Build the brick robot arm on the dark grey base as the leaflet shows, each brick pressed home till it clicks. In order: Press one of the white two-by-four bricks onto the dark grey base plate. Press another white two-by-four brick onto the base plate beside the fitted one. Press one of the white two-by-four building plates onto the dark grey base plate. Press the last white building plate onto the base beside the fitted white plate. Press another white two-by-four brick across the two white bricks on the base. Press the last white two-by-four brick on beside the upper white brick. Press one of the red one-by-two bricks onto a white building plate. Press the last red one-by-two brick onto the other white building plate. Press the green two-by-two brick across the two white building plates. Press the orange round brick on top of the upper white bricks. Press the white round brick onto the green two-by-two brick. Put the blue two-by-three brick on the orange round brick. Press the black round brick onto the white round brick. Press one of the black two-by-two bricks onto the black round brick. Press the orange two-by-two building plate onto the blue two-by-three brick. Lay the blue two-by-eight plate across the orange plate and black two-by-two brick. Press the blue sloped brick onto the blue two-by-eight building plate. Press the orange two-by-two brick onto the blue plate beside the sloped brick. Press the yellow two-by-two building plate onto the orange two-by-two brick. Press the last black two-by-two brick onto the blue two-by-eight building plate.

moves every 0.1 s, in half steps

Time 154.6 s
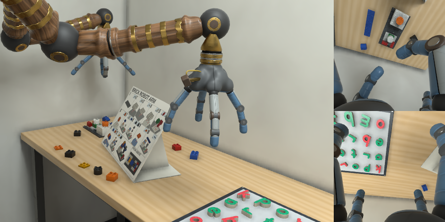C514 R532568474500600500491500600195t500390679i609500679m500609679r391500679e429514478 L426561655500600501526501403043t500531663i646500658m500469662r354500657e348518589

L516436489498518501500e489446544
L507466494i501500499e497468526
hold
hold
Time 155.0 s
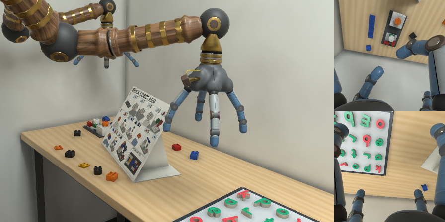C514 R532568474500600500491500600195t500390679i609500679m500609679r391500679e429514478 L429553654499600501518501402043t500531663i646500657m500469662r354500657e347511595

hold
B500500499
B500500490
B500500473
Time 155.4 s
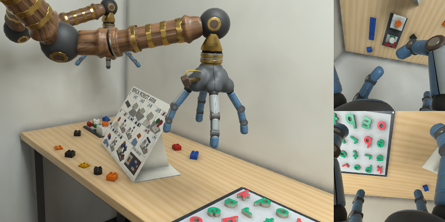C514 R532568471500600500493500600195t500390679i609500679m500609679r391500679e429514478 L433553653500600500516500401043t500531663i646500657m500469662r354500657e349511595

B500500456
B500500446
B500500442
B500500445
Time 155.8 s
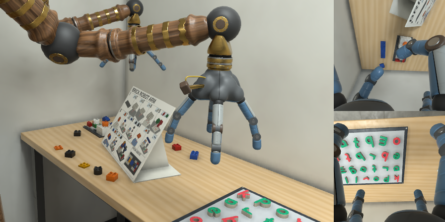C514 R533568444500600500510500600195t500390679i609500679m500609679r391500679e432514469 L466553640500600500500500400043t500531663i646500657m500469662r354500657e371511598

B500500455
B500500470
hold
hold
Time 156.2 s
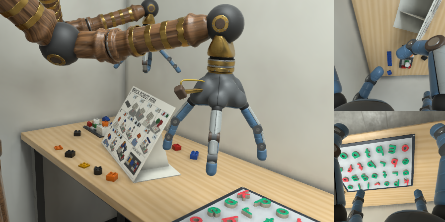C514 R532568433500600501517499599195t500390679i609500679m500609679r391500679e433514464 L479553633499600500492500400043t500531663i646500657m500469662r354500657e385511598

hold
hold
hold
L519498493500506500500
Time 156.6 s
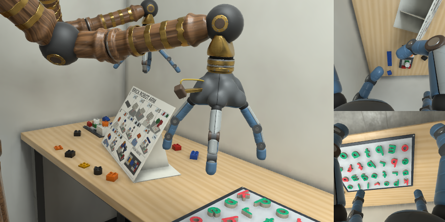C514 R532568433500600500517500599195t500390679i609500679m500609679r391500679e433514464 L479553633500600500492500400043t500531663i646500657m500469662r354500657e385511598

L541502490500512500500
R497498499 L564516483500516500500
L584532474500516500500
L593542464502512499500
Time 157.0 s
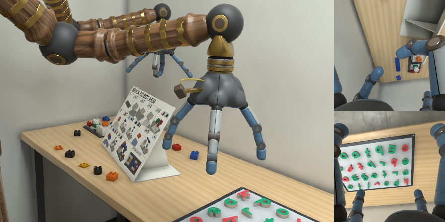C514 R532568433500600500517500599195t500390679i609500679m500609679r391500679e433514464 L496558629499600500480499402043t500531663i646500657m500469662r354500657e396509601

L588548457502508499500
L581552448
L577556441501502497500
L570560438
